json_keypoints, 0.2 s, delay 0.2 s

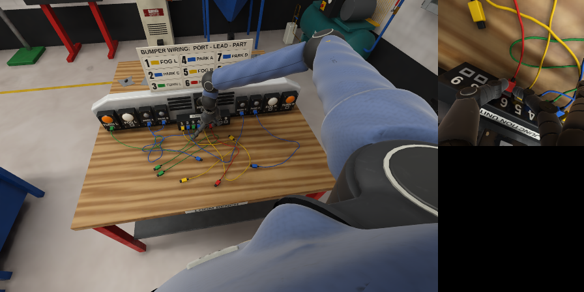R 824 -403 909, 25 -13 -96, -4 99 -15, 64, tips 0 -16 177, 15 126 155, -15 14 178. Base. Head -30 53. Camera 122 -46 1751, 52 -30 -80, -51 -86 0
{"arm": {"points": [793.8, -387.2, 1023.6, 825.5, -444.8, 914.8, 822.5, -361.7, 902.4], "thumb": [0.0, -16.4, 176.5], "index": [15.2, 126.4, 155.2], "middle": [-15.2, 13.9, 178.0]}, "base": [0.0, 0.0, 0.000], "head": [-0.532, 0.918]}

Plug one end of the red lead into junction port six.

{"arm": {"points": [793.5, -387.1, 1022.4, 825.1, -444.5, 913.6, 822.1, -362.1, 901.2], "thumb": [0.0, -13.7, 176.8], "middle": [-15.2, 19.8, 178.7]}, "base": [0.0, -0.1, 0.000]}
